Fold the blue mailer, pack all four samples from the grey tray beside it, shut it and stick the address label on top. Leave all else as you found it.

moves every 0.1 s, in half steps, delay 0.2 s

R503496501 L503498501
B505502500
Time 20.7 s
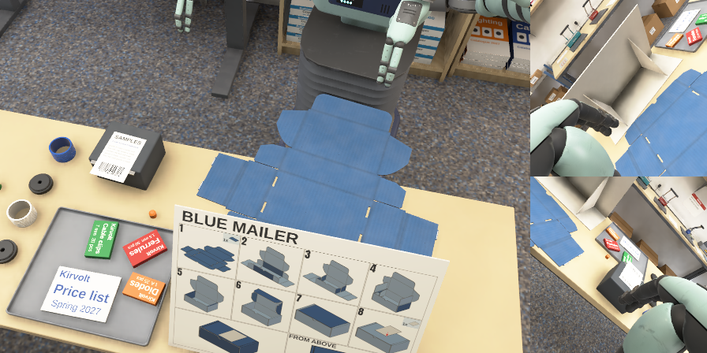C557 R468684471502600502465502406080t513490603i518589604m503589605e441671549 L560660412500600499534501594081t513510603i518411604m503410605e640639424

B517508500
R503498497 B530514500
B538517500
L504502490 B538517500
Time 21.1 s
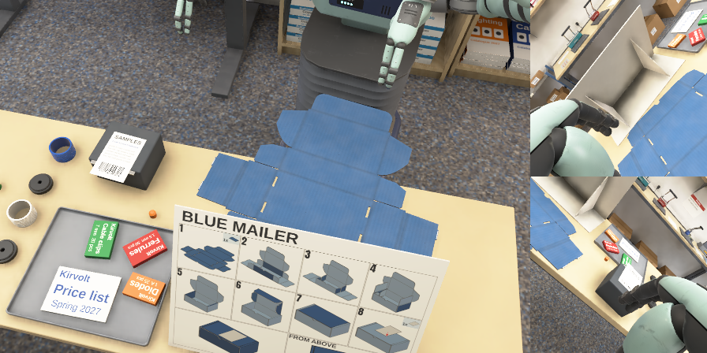C557 R468683467502600501465502406080t513490603i518589604m503589605e442670546 L560659409500600499534501594081t513510603i518411604m503410605e641639421

B529514500
B515507500
hold
hold
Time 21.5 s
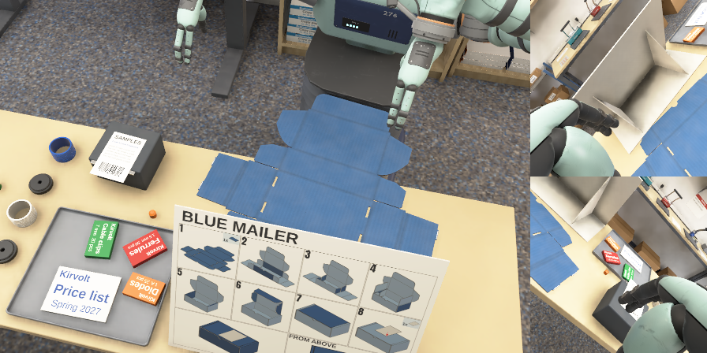C557 R470684448502600503465503406080t513490603i518589604m503589605e443671529 L562661389500600500534500594081t513510603i518411604m503410605e642639404

hold
hold
hold
hold
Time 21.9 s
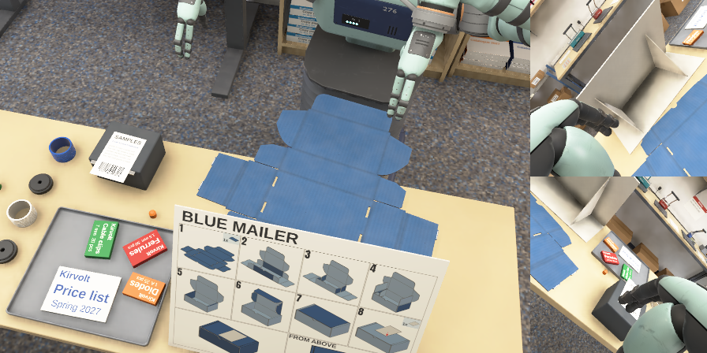C557 R469684451502600502465502406080t513490603i518589604m503589605e443671528 L561660392500600499534501594081t513510603i518411604m503410605e642639403

hold
hold
hold
hold
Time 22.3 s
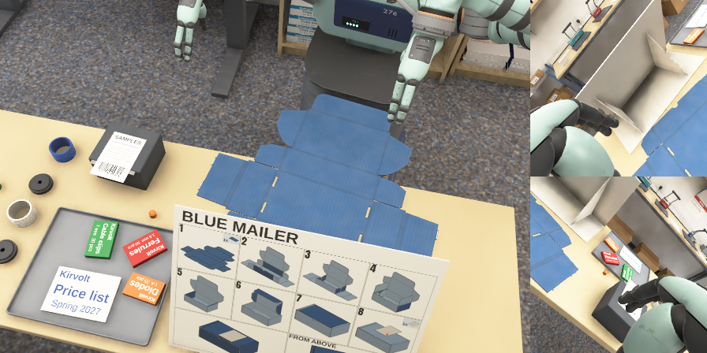C557 R469684450502600502465502406080t513490603i518589604m503589605e443671528 L561660391500600499534500594081t513510603i518411604m503410605e642639403

Rm500497500
Ri498500500m500480498
Ri496500500m500457483
Ri496500500m502454463
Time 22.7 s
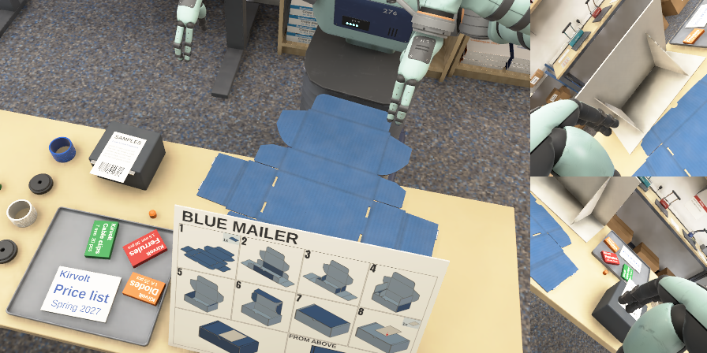C557 R469684450502600502465503406080t513490603i518589604m503587605e443671528 L561660391500600500534500594081t513510603i518411604m503410605e642639403

Ri497500500m502472464
Rm501490478
Rm500498493
Rm500499495
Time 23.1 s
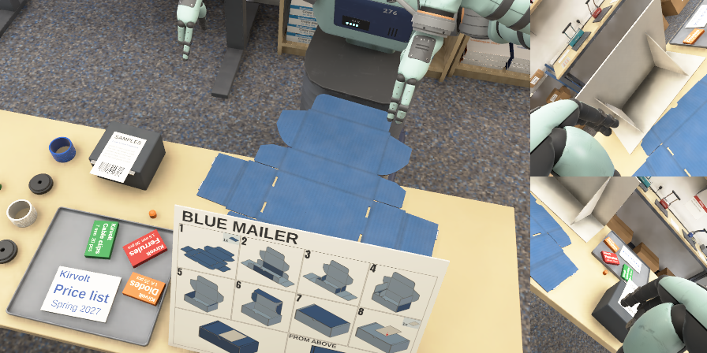C557 R469684450502600502465502406061t513490603i513589604m505538569e443671528 L561660391500600499534500594081t513510603i518411604m503410605e642639403

hold
Re497506493
Re493518483
Re492524477
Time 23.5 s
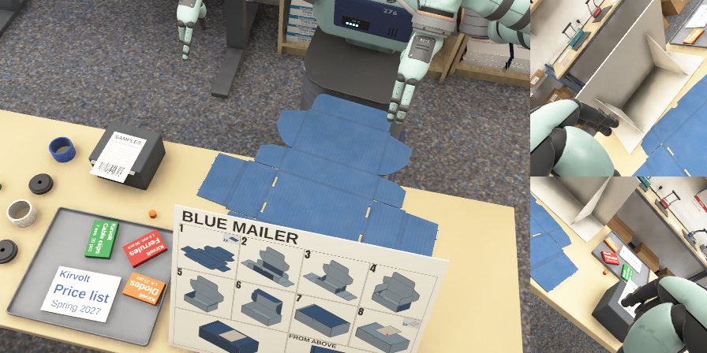C557 R469684450502600502465503406061t513489603i513589604m505537563e443671528 L561660391500600499534500594081t513510603i518411604m503410605e642639403

Re491528473
Re492530471 Le501504497
R513494486500498500500t500505501i500495501e493500468 L501504497500508500500
R535498459502494499500t500509500i500490499 L498522490500520500500
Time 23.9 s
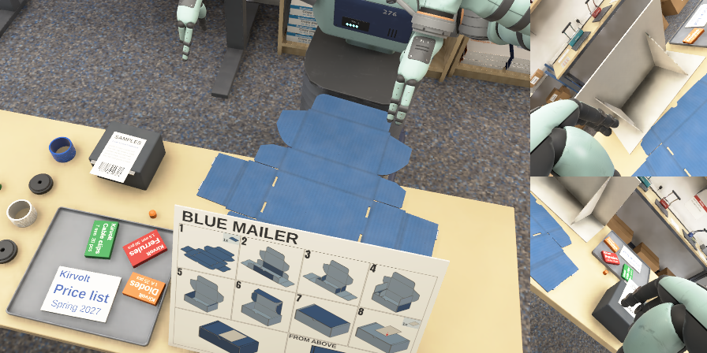C557 R469684450502600502465502406061t513489603i513589604m505537562e442676524 L561660391500600499534500594081t513510603i518411604m503410605e642640403

R543500443503494501500t500511495i500487492e507416475 L495532483500526500500
R538504445500496500500t500513489i500487487e508430473 L496532486501526502500
R530506453497496499500t500511488i500490489e499480451 L497530493499524503500
R531510450497494499500t500510491i500497494 L494530492498526501500
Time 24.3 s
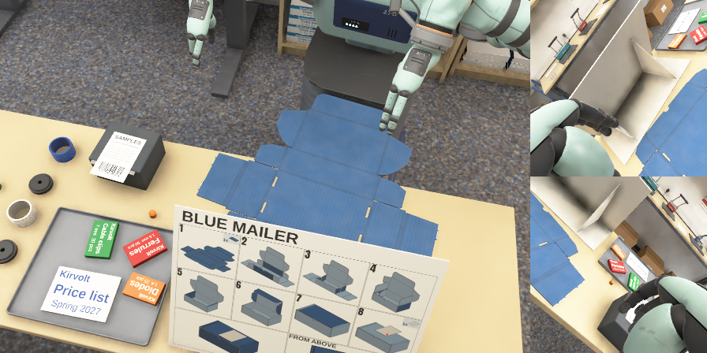C557 R476684441501600504468504405042t513501602i513574600m505537562e442667518 L560665388501600500548500588081t513510603i518411604m503410605e643645400

R536512437499492498500t500504495i500497498 L490534487500528500500
R538514430500492500500t500503498 L491538484500530500500
R539516429500492500500t500503500 L493540483500532500500
R540518431500492500500t500501500 L495540487500532500500
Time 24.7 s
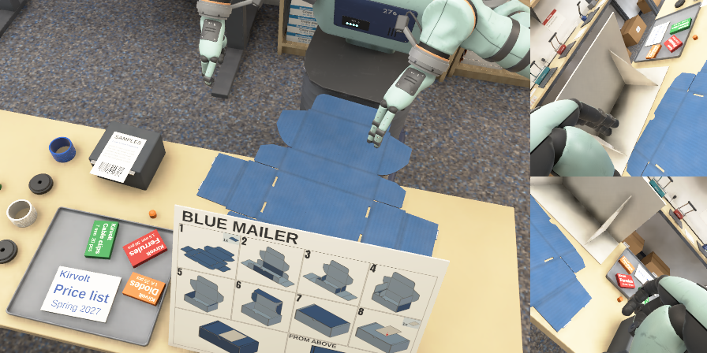C557 R482687428502600505472505404028t513512591i513567591m505537562e441668502 L558673386500600499565501576081t513510603i518411604m503410605e644655397

R539518433500494500500t500503500i500497500 L493542488500532500500
R535520433500494500500t500506499i501493499m500500498 L488544488501532502500
R530520433499494498500t500499500i500500501m501500500 L488544488501530502500
R531522435499492498500i500502500m500500501e535544433 L489544489500530500500
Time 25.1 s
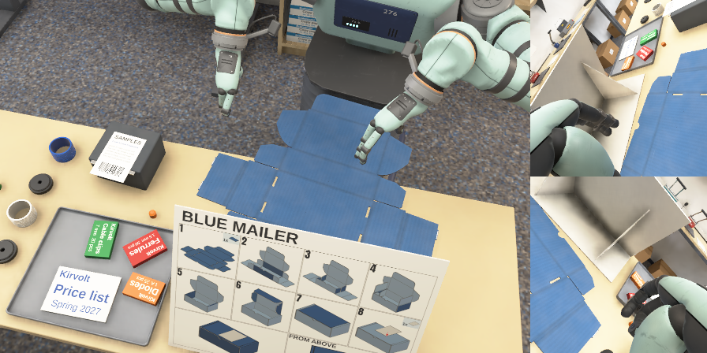C557 R490692413501600506478507403023t513514591i513565591m505537562e445674481 L556683383500600499582500558081t513510603i518411604m503410605e645667394

R532524437499492498500t500497500m500500501 L490544491500532500500e488558497
R529524440500494500500 L490542491498532501500
R525526442500494500500 L490542491498532501500
R523528440 L490542491500532500500
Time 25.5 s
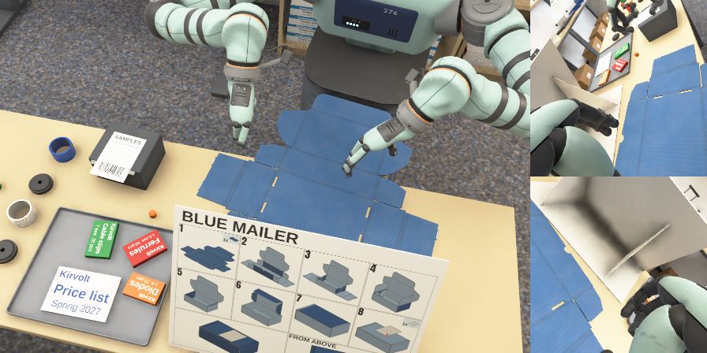C557 R497697398502600508483508402025t513513590i513565591m505537562e452681466 L554693381500600500593500537081t513510603i518411604m503410605e644679393

R520534439499498498500 L491544493500532500500
R517540438500496500500 L490546496500532500500
R513544438500496500500e549546462 L488546497500530500500
R513548438 L488544497500530500500
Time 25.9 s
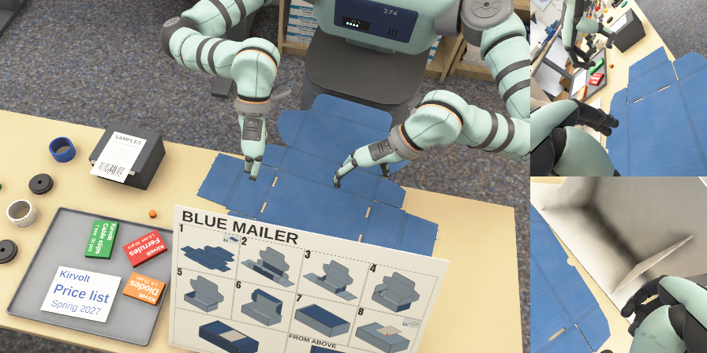C557 R502704384502600510486510401025t513513590i513565591m505537562e460687456 L551704379500600500599501513081t513510603i518411604m503410605e641689393

R516550441499500498500 L491546495500532500500
R517554443502498499500 L493548494498532501500
R515560444 L492550497498532501500
R513564444500498500500 L490552498500532500500
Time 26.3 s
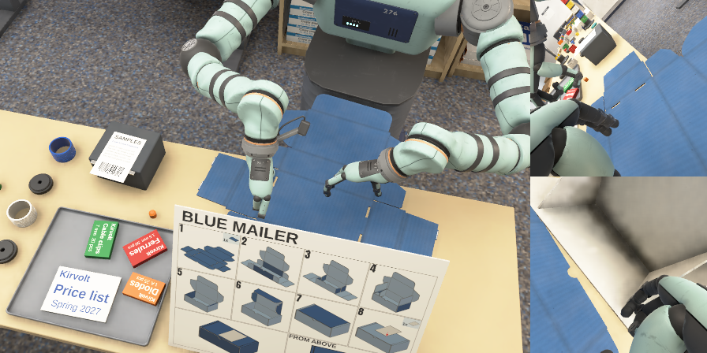C557 R505714372502599511488511401025t513513590i513565591m505537562e471694448 L550713378500600500600500492081t513510603i518411604m503410605e637697394

R510564448499498498500 L490548496500530500500
R505544465 L493532499498520501500
R497518488 L498510501498508501500
R496502502498500501500
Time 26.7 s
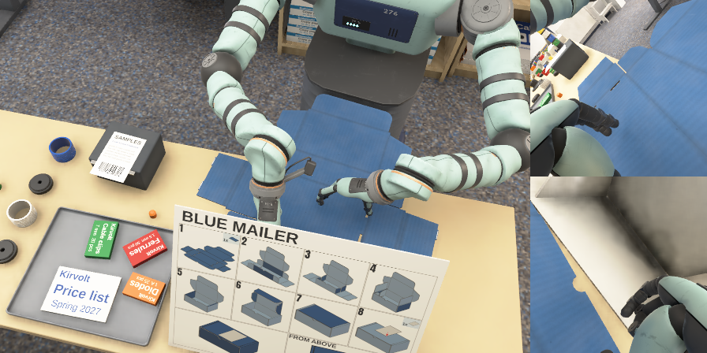C557 R509728358502599513491514401025t513513590i513565591m505537562e482697442 L548726376499600500594501466081t513510603i518411604m503410605e632703396

hold
hold
hold
R497496503
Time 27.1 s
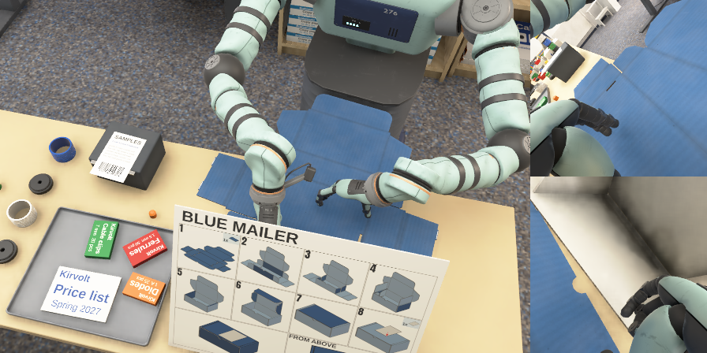C557 R509730357501599513491513401025t513513590i513565591m505537562e484698441 L548727376499600500593501464081t513510603i518411604m503410605e631704396

R498494505 L501494502
hold
hold
hold
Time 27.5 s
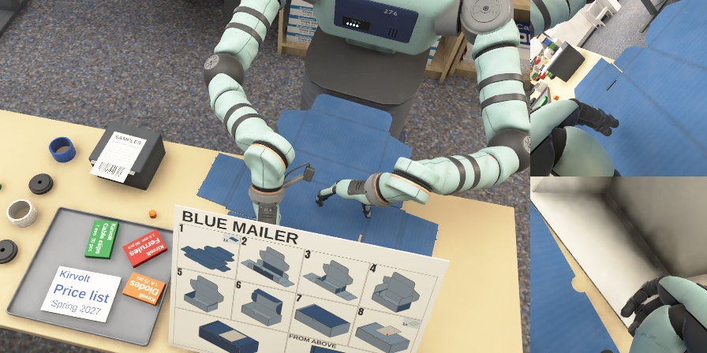C557 R509730357501599513491513401025t513513590i513565591m505537562e484698441 L548727376499600500593501465081t513510603i518411604m503410605e631704396

L495508509
L491518515501500497500
L494520511
L497516508
L498512505
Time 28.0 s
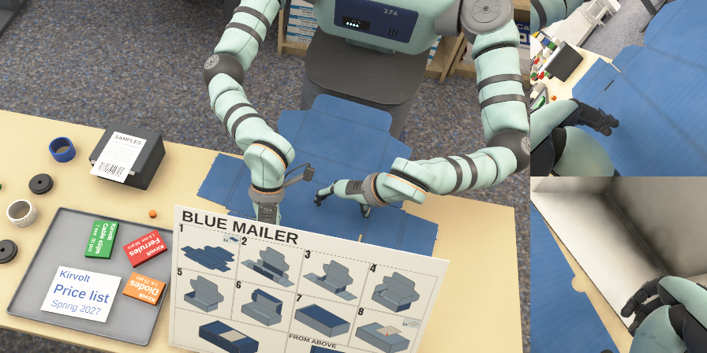C557 R509730357501599513491513401025t513513590i513565591m505537562e483698441 L547728377499600500593501465081t513510603i518411604m503410605e630705396

L499508503
L499506503
L497508503
hold
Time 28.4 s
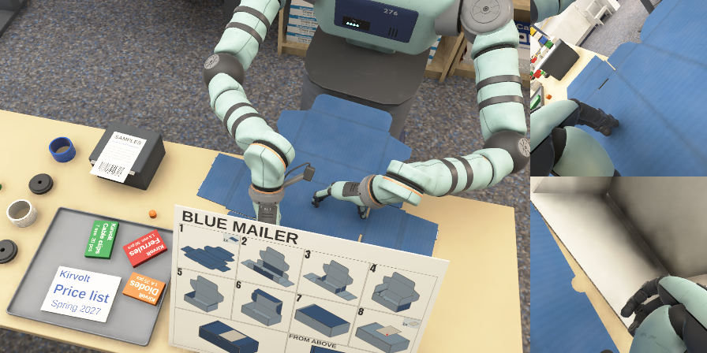C557 R509729357501599513491513401025t513513590i513565591m505537562e483698441 L546732378499600500594501465081t513510603i518411604m504410605e630707397

hold
Lm500498501
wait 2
Lm500497501
hold
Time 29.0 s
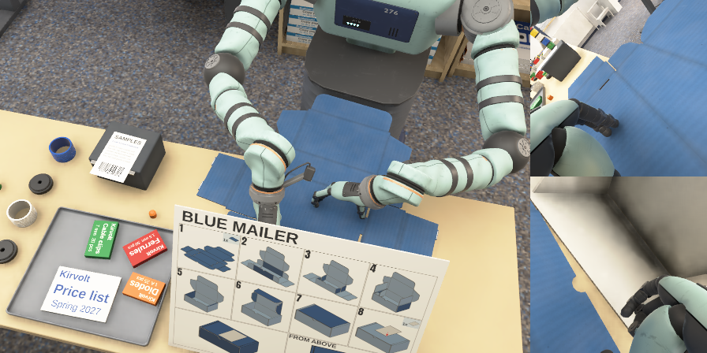C557 R509730357501599513491513401025t513513590i513565591m505537562e484698441 L546732378498600501594502465081t513510603i518411604m503412605e630707397

hold
R498506501499506498500 Lm500496501
R499518498499512498500
R499520498499514498500
R499516498500512500500
R497512499500510500500 Lm500495500
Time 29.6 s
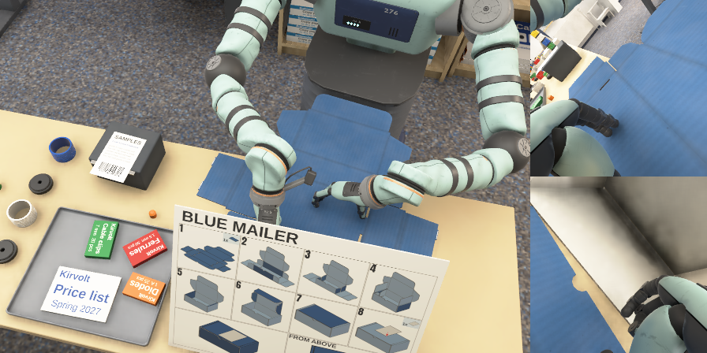C557 R509732357503599512486513402025t513513590i513565591m505537562e484699441 L546732378498600501594502465081t513510603i518411604m503412606e630707397

R496510502
R496508502500504500500
R498504501500502500500
R498502501 Lm500494499
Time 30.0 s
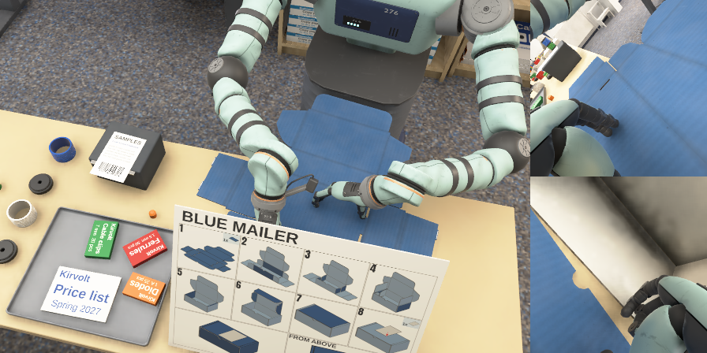C557 R509736356504599512479513403025t513513590i513565591m505537562e485700441 L546732378498600501594502465081t513510603i518411604m504411606e630707397

R498502501
hold
R499498503 L499506503
hold
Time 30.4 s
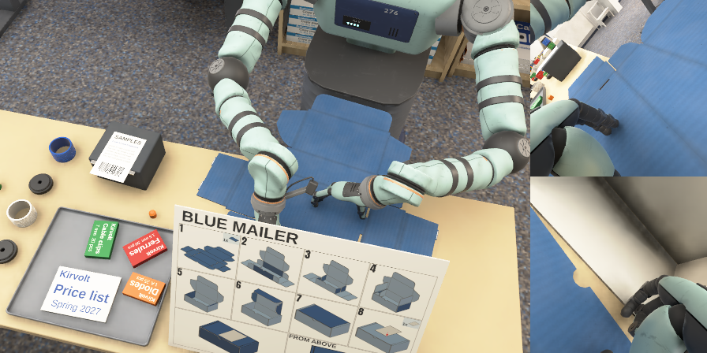C557 R509737356504599512479513403025t513513590i513565591m505537562e486701441 L546732378498600501594502465081t513511603i518411604m504409605e630708397

Lm500497500
hold
R499500503
R500502504
R501502506 Lm500498500
R501502508
R501500508 Lm500498501
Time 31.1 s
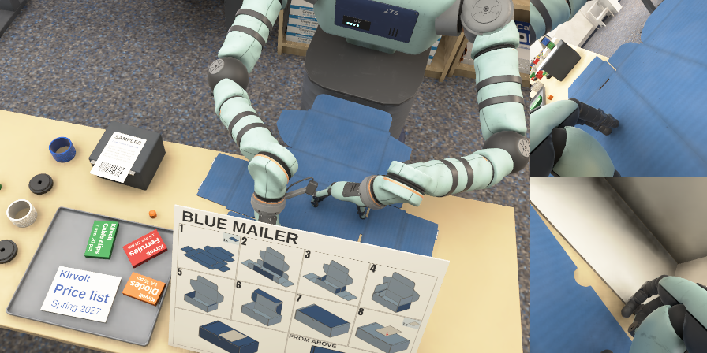C557 R509737356504599512479513403025t513513590i514565591m505537562e486701441 L546732378498600501594502465081t513510603i518411604m504409605e630707397

R500500511i499500501
Lm500499501
hold
Ri500500501
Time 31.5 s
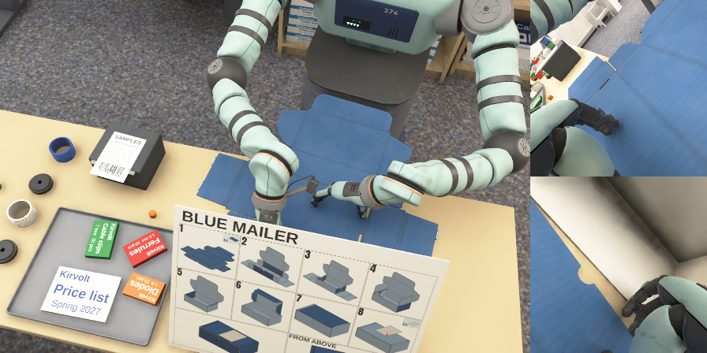C557 R509737358504599512478512403025t513513590i513565591m505537562e485702442 L546732378498600501594502465081t513511603i518411604m503409605e630707397

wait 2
R500500504i499500502
R499500507
R499502509 Lm500500501
R500504511
R502504510
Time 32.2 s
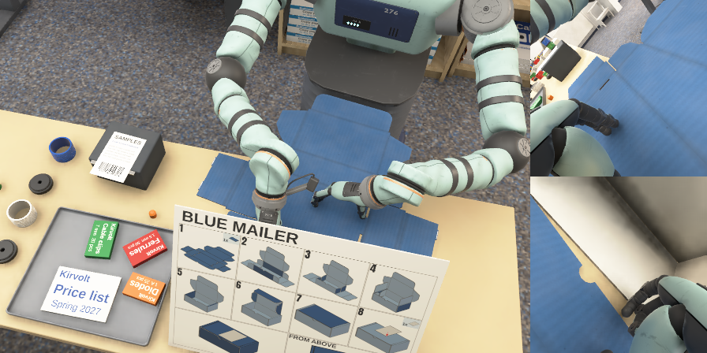C557 R509737358504599512479512403025t513513590i513566592m505537562e484702442 L546732378498600501594502465081t513511603i518411604m503409605e630707397

R502504510 Lm500500501
R502504510i500498500 Lm501500500
R502504510 Lm500500499
Lm500501500
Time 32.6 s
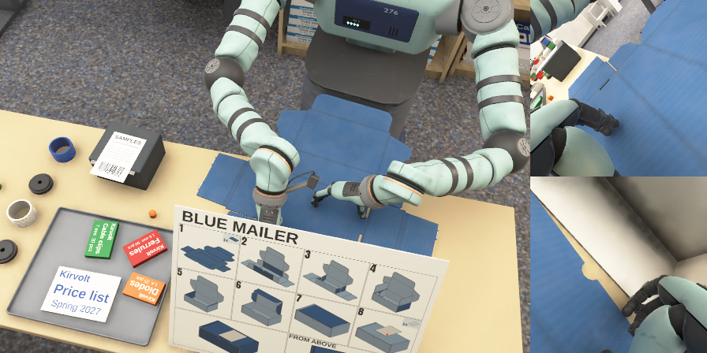C557 R510737360504599511478512403026t513513590i513568592m505537562e483703443 L546732378498600501594502465081t513510603i518411604m503410606e630707397

Ri500494500 Lm500500501
Ri501493500
Ri501492500 Lm500501501
Ri501492500
